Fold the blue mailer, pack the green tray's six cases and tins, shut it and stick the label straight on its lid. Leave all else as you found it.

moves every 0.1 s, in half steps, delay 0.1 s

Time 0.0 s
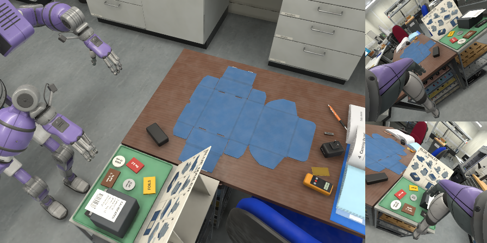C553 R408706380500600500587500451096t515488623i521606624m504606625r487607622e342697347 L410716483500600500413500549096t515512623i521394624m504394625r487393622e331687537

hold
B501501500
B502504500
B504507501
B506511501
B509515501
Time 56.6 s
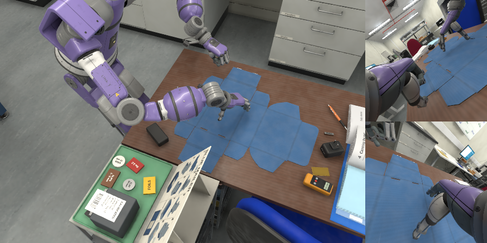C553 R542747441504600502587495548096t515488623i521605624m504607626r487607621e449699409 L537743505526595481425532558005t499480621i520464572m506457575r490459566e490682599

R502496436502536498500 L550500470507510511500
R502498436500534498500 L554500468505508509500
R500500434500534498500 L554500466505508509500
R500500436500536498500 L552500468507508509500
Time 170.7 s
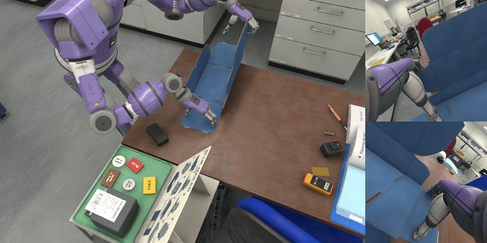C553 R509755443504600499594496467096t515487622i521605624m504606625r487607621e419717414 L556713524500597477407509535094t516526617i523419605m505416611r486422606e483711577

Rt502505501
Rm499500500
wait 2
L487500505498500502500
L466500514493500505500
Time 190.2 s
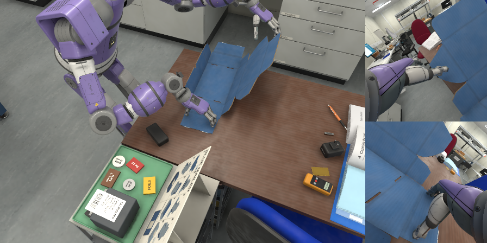C553 R509755443503600499594497467096t516488622i521605624m504607625r487607621e419717414 L582722535504599486415511551047t578419586i526362602m505353608r483366607e495702578

Lt481480490i500497497m500495495r499490492
Lt494499503i501504504m500516512r500501501
Lt493509512i502513512m500566522r502542521
Lt486515516i502526519m500605492r506592506
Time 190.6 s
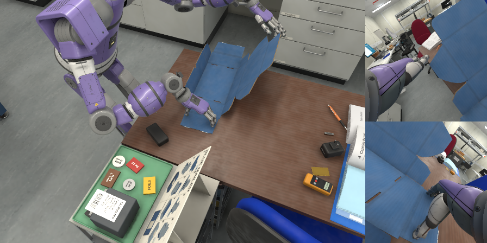C553 R509754443504600499594496467096t516488622i521605624m504606626r487607621e419717414 L582722536504599486415511551026t560400578i527362602m505357611r483359602e495702578

Lt476519513i502521514m501591448r507598461
Lt480514507m500547440r505563441
Lt487507502i500508504r502518455
Lt496503500
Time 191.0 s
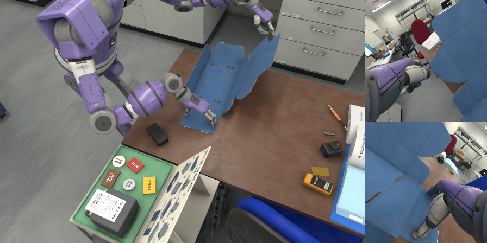C553 R509754443504600499594496467096t516488622i521605624m504606626r487607621e419717414 L582722536504599486415511551000t534420594i529386619m505460567r490464565e495702578

Lt499502501m500500497r500499494
Li500502501r500499496
Rm499499500 Lt500502501
hold
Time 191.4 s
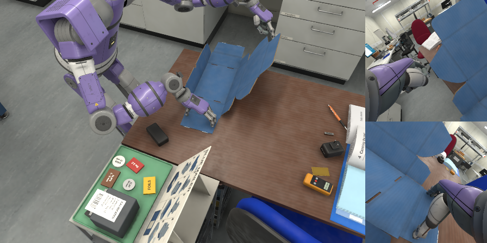C553 R509754443504600499594496467096t516488622i521605624m504606626r487607621e419717414 L582722536504599486415511551000t533421595i529390621m505460564r490463559e495702578

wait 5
Rm499499501
hold
hold
hold
hold
R503492512t500508503i500493501m500494501r500494500 L504512517502512500500
R507468527e527500511 L508524535506526501500
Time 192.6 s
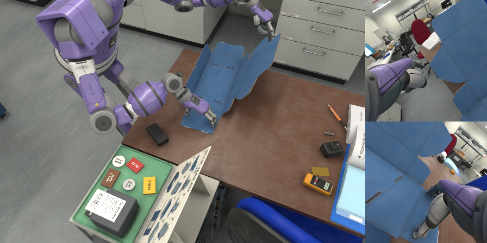C553 R509755443503600499594497467096t516488622i521605624m504607625r487607621e420717414 L582723536504599486415511552000t533422595i529390622m505460564r490463559e495701579

R516464548t499505502m500495500r500494500 L507530543506532501500
R519480563i501500500m500501500r500497500 L499530540506532501500
R525492577500498500500t499507501i500497501m500500499 L494534534508532501500
R531496580t499500500i501500500m500498500 L495536528508532499500
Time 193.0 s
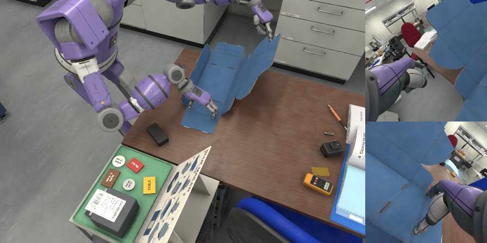C553 R512749453502600499594498466091t516495625i521599625m504602626r488600621e428719422 L582729544501599490429508570000t533422595i529390622m505460564r490463559e497698581

R531500580500496500500t500501500i500498500m500499500e550504552 L494540519508532501500
R527502578500496500500t500506501i500496501m500498501 L490542513508532501500
R525502577500496500500t500511501i499493501m500497500 L485548506508532499500
R527502582500496500500t500497499i500502500m500498500 L482552500506532497500
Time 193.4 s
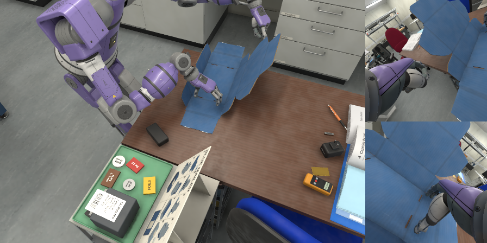C553 R518749468502600499595498468086t515498625i521596626m504601626r488600621e436719430 L581736548499600495444504583000t533422595i529390622m505460564r490463559e498697580

R529502582t500496499i500502499m500500499 L479550493504530498500
R527508578500498500500t500491499i500506499m500501500 L478546485504528498500
R521530559t500496499e528492538 L471536468504520500500
R514548538e523488509 L465528454502508500500
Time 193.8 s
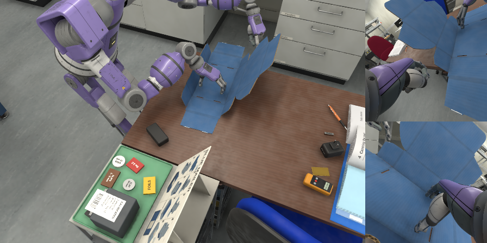C553 R524751486502600499596498470087t515496625i521597626m504599625r488600621e445718445 L576747546500600499466501594000t533422595i529390622m505460564r490463559e498699577

R506538515m500499500 L476514463
hold
Rt504503501 L500502498
Rt505503501
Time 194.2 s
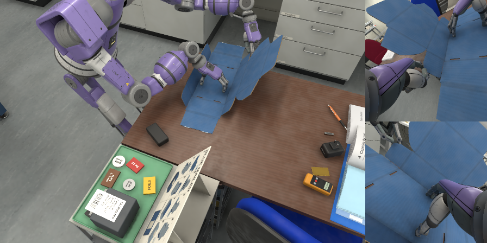C553 R526754489502600499595498470091t511493623i521599626m503599625r488600621e447717445 L572749540500600500467500594000t533422595i529390622m505460564r490463559e496701577

R496520502m502500501
Rt507504502 L498500502
Rt507505502m503499501 L487494509
Rt508505502 L476486513
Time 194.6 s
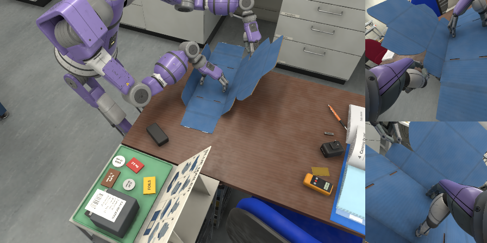C553 R526754489502600499595498470091t511493624i521599626m503599625r488600621e447717445 L572749540500600500467500594000t533422595i529390621m505460564r490463559e495702579

Rt509506502 L470482517
L466482516
Rt510506502m503499502 L464486512e469506525
Rt510507501 L465488508
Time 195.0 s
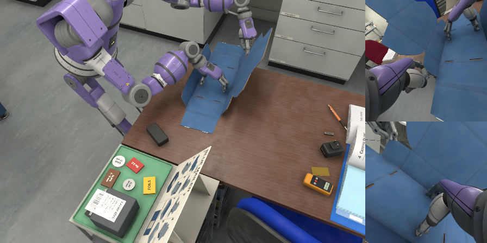C553 R526754489502600499596498471091t512493624i521599626m504599625r488600621e447717445 L565746544500600500467500594000t533422595i528390621m505460564r490463559e488702585

Rt511507501 L463490504
L466488500
Rt511508501 L469488490
Rt511509501m502499501 L472488485i501500499
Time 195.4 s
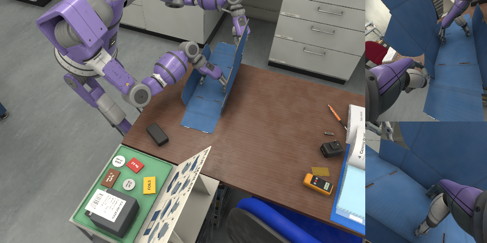C553 R526754489502600498596497471091t513493624i521599626m504599625r488600621e447717445 L558743544500600500467500594000t533422595i528390622m505460564r490463559e483703588

L475490477
Rt511509502 L479492469i502499499
Rt510510502 L484492464i504499500
R498522502502500500500 L490490465i504500500
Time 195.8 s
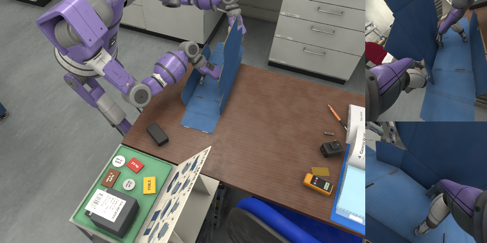C553 R526754489502600498596497471091t514493623i521599626m504599625r488600621e447717445 L553741540501600500466500594000t533422595i525392621m505460564r490463559e480703589

Rt511510502 L495494477i507499500
Rt511511502 L496498485i509496499
Li507496499
Rt511511502 Li507494498
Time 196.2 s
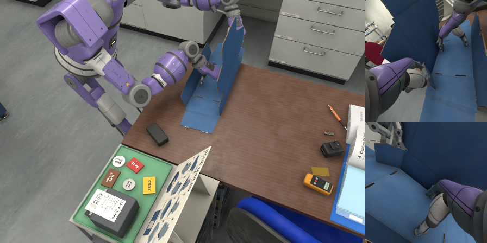C553 R526754489502600499596497471091t515493624i521599626m504599626r488600621e447717444 L552739537500600499465501594000t533422595i525394623m505460564r490463559e481704589

L497502494500506502500i508493497m500500499
Rt511512502m503498500 L502510502492506503500i509493497
L509518513485506506500i509492497
L514526520479506508500i510492496
